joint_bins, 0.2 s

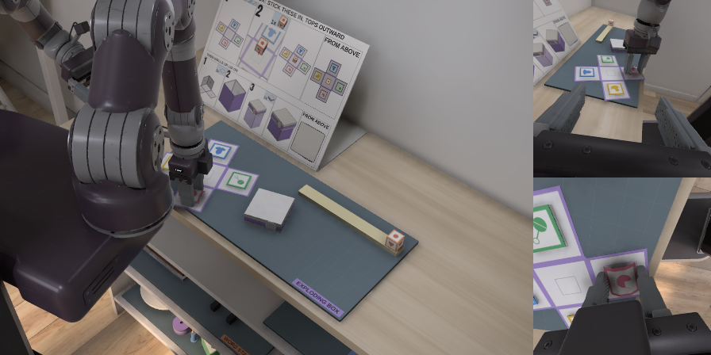R joints -21 52 41 81 -1 6 103, 386 -64 823, 0 0 -100, -99 -16 0, 40. L joints 24 76 28 43 -128 -90 -152, 469 178 941, -15 -93 -34, -99 15 1, 94. Torso joints 831. Base. Camera -425 -655 1816, 64 33 -69, 47 -88 1

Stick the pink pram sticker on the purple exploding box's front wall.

128 129 128 127 127 128 129 151 128 128 128 128 128 128 128 255 128 128 128 128
